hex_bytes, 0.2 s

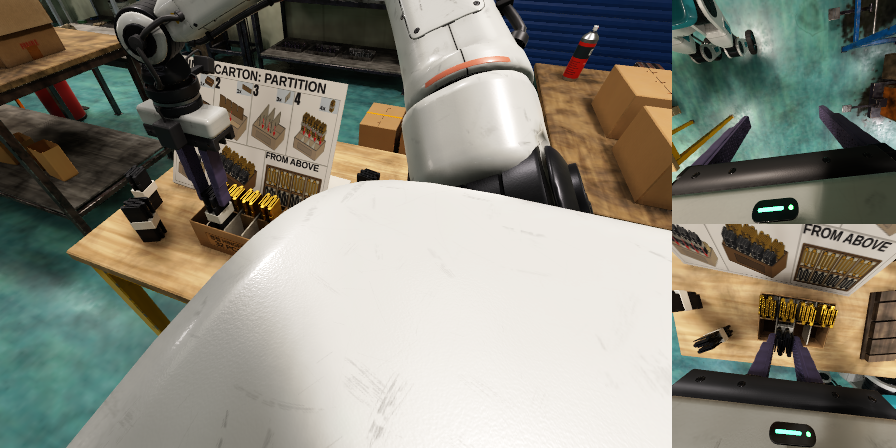R -222 366 428, 0 100 0, 93 0 -37, 32. L -446 157 -409, 0 100 0, -34 0 -94, 128. Base. Head -70 46. Camera 503, 0 72 69, 100 0 0

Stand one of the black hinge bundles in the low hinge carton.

802800876800800800D50800800800800800800000800800800800800
